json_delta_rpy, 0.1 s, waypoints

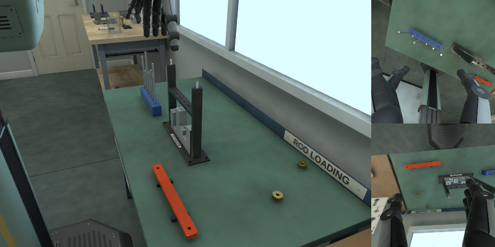R 395 -228 438, 0 1 -100, 0 100 1, 126, tips 0 -75 145, 23 74 147, 0 74 147, -23 74 147. L 471 257 396, -2 1 -100, 38 -92 -1, 101, tips 0 61 146, 23 -102 129, 0 -58 147, -23 -102 129. Base. Camera 213 -847 570, 31 81 -49, 93 -36 -1

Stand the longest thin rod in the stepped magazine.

{"right": {"position": {"x": 0.4, "y": -78.1, "z": 2.0}, "rotation": {"roll": -0.4, "pitch": -0.1, "yaw": 0.0}, "index": {"index_x": 0.0, "index_y": -0.1, "index_z": 0.0}, "middle": {"middle_x": 0.0, "middle_y": -0.1, "middle_z": 0.0}, "ring": {"ring_x": 0.0, "ring_y": -0.1, "ring_z": 0.0}}, "left": {"position": {"x": 0.8, "y": 16.4, "z": -20.0}, "rotation": {"roll": 0.7, "pitch": 0.3, "yaw": 13.2}, "grip": 0.64, "thumb": {"thumb_x": 0.0, "thumb_y": -7.5, "thumb_z": -0.9}, "index": {"index_x": 0.0, "index_y": -0.1, "index_z": -0.1}, "middle": {"middle_x": 0.0, "middle_y": 14.4, "middle_z": -1.0}, "ring": {"ring_x": 0.0, "ring_y": -0.1, "ring_z": -0.1}}, "base": {"forward": -0.3, "left": 0.6, "turn_left": 0.0}}
